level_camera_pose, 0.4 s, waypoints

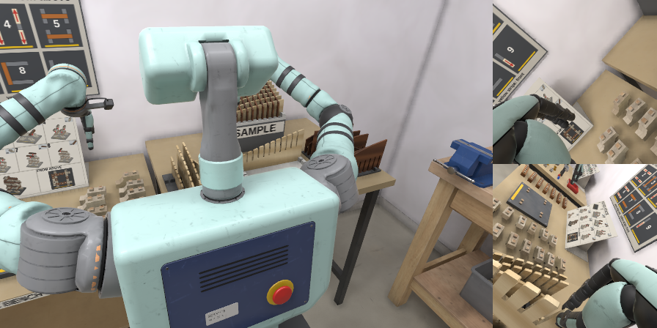R -40 390 958, -1 100 1, -100 -1 8, 0, tips 14 32 105, 14 46 106, 5 38 53. L -407 396 754, 0 100 0, 40 0 -92, 81, tips 13 10 103, 18 -89 104, 3 -89 105. Base. Camera 658, 2 52 85, 100 -4 0
R490598489499600501400499508000t500500500i500500500m500500500 L398599438500600500540500408081t500500500i500500500m500500500 B500500500

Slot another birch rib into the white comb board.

R509595499499600503416498553000t501510496i501489496
